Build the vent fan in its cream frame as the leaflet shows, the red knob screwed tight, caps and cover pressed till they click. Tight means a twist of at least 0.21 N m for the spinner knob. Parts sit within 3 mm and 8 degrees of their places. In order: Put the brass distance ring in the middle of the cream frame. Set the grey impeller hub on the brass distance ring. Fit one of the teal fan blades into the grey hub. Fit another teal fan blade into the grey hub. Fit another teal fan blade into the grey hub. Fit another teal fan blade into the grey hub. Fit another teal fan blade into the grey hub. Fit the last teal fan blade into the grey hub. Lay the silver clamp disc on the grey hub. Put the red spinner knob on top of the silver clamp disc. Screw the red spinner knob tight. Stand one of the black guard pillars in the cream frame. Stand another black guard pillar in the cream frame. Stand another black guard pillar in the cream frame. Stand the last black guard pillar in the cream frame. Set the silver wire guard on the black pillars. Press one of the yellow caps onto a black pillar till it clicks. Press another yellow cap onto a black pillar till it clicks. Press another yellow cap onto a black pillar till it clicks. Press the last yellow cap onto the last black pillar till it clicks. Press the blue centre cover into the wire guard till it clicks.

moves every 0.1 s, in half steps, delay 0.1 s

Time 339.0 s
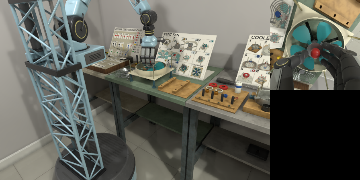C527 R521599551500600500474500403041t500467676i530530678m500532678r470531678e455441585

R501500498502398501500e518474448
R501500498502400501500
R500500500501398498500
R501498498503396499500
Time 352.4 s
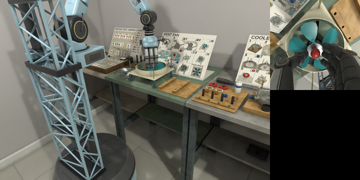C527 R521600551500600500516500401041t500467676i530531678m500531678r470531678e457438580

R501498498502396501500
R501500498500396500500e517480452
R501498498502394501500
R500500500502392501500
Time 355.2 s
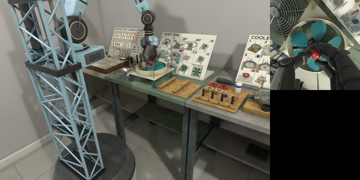C527 R521600551500600500598500482025t500477675i530510674m500526679r470510674e464430559

R503500499500614500500t500515494i500503501m500484495r500503501
R503500499500612500500t500514495e481524563
R501500498497610501500m500485496
R501500498497606501500t500513495
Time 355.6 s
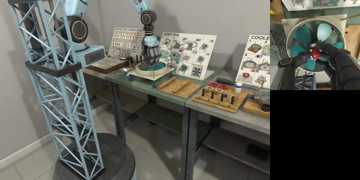C527 R521599551500600501556500417026t500477675i530512675m500526679r470513675e460434570

R499500497498604499500
R498500499500602500500
R497502498500602500500
R497502498500600500500t500515495m500484495
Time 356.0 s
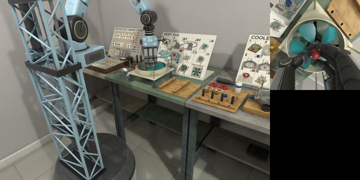C527 R522600551500600500487500401026t500477675i530513675m500526679r470513675e457439582

R496500500500600500500e480538555
R496500500499598502500
R496502500499598502500
R494502499498596499500t500514495
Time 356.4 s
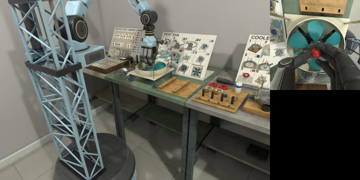C527 R522600551500600500427500432025t500477675i530513675m500526679r470513675e453446592

R493500501498594499500
R493500501500582500500m500485496
R495502502502564501500t500514495e490530531
R495502502499538502500m500486496r500501501
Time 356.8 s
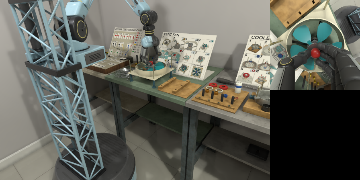C527 R522599551501600500401501486025t500476676i530513675m500525679r470513675e450453600

hold
hold
R493502501502500501500t500513495m500487496
Ri500501501
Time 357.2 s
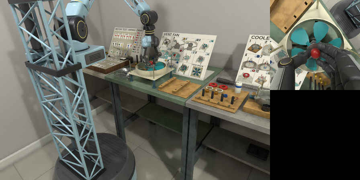C527 R522600551500600499400500497025t500476676i530513675m500525679r470514676e449456603

hold
Rt500510497m500491498
Rt500504499i500499499m500497499
Rt500499500i500499499m500501500
Ri500500499r500501500
R496502503500496500500i500502500m500501500r500502500
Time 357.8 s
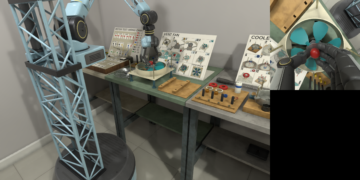C527 R521600551500600500400500497028t500473676i530513675m500525679r470514676e449456603

R497502501500488500500t500500499m500502500
R497502501500476500500t500498499i500504500m500504500r500504500
R497500501500454500500t500495500i500511502m500506500r500510501
R499500502502432501500t500493500i500514502m500506500r500513502
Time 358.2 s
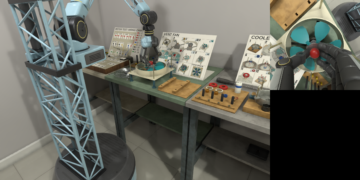C527 R521600551500600500401500485033t500471676i530516675m500528679r470517676e450455602

R500498500502416501500i500512502m500503499
R501500498500410500500t500498500m500500499r500507501
R499500497500406500500i500504501e514468462
R499500497500404500500t500501500
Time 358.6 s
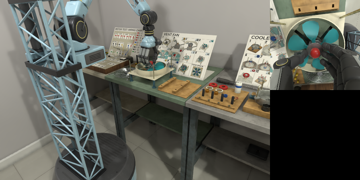C527 R521600551500600500426500432042t500466676i530529677m500531678r470530678e452448594

R501498498500402500500
R501498498500402500500
R500498500502402501500
R500500500502400501500
